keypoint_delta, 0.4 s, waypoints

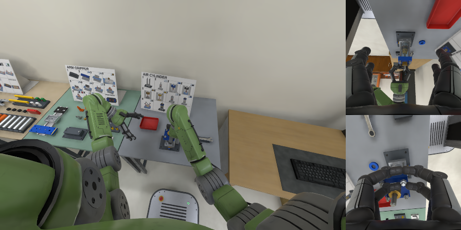R 18 695 329, -1 100 0, -27 0 -96, 0, tips 18 -7 130, 18 4 130, -18 11 131, -18 -12 131. L -216 646 379, 64 76 -10, 15 0 99, 126, tips 18 74 147, 18 -74 147, -18 -74 147, -18 74 147. Base. Camera 847, 0 81 59, 100 0 0

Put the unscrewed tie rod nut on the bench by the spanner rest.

R501501503498499501503499500t500510493i500484489m500482489r500517489 L500500500 B500500500
